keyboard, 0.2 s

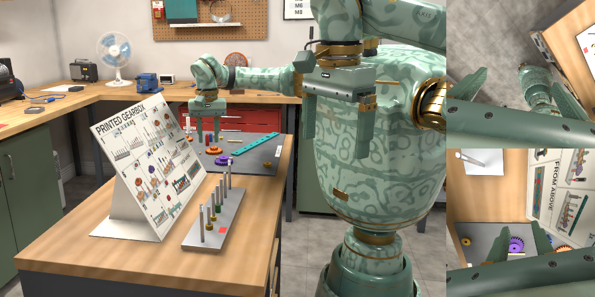R -54 356 1188, 0 100 -1, -100 0 -2, 37. L 173 195 622, 0 100 0, -47 0 88, 110. Base. Camera 490, -1 31 95, 100 3 0

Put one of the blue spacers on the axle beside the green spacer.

R> a6 r1 w48 e5
